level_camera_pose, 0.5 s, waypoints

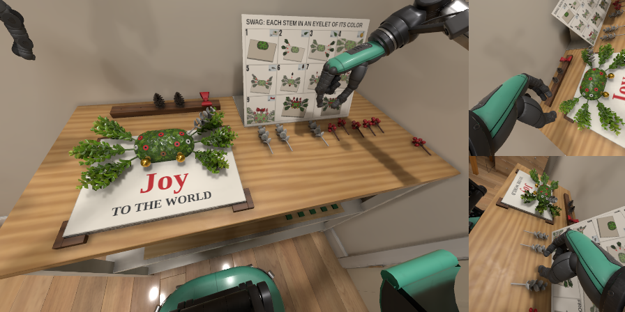R 262 220 363, 1 99 -15, -100 2 8, 11, tips 15 28 124, 15 65 125, 6 43 75, -10 40 66, -22 39 60. L -322 107 247, 3 100 8, -45 9 -89, 30, tips 15 -25 125, 24 -70 125, 7 -70 125, -10 -41 66, -22 -39 60. Base. Head -14 36. Camera 1157, 5 78 62, 100 -7 0
R566555341501599485400502508011t500500500i500500500m500500500r500500500l500500500 L419527312503600508455509411030t500500500i500500500m500500500r500500500l500500500 B500500500 E500500

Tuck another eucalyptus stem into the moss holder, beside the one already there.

R577574341503596473400500491012 Lm500499500l500501500
